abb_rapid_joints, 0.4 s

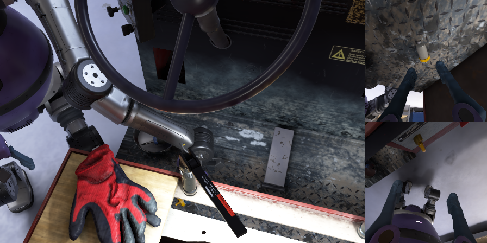R joints 77 16 -82 104 -101 98 -93, 404 -15 359, 0 0 -100, 0 -100 0, 100. L joints 70 -7 119 54 102 68 35, 536 369 88, 3 -30 -95, 100 7 1, 45. Torso joints 80. Camera 1001 179 1217, -50 22 -84, 48 87 -5
T_ROB_R: MoveAbsJ [77.3,15.8,-81.6,104.0,-100.7,97.6,-93.4], vmax, fine, tool0;
T_ROB_R: g_MoveTo 100.0;
T_ROB_L: MoveAbsJ [70.1,-6.5,118.6,54.1,102.2,67.6,35.3], vmax, fine, tool0;
T_ROB_L: g_MoveTo 44.9;
Set_torso [80.3];

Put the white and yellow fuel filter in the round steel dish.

T_ROB_L: MoveAbsJ [63.2,-1.4,118.9,41.4,102.4,63.7,39.9], vmax, fine, tool0;
T_ROB_L: g_MoveTo 59.4;
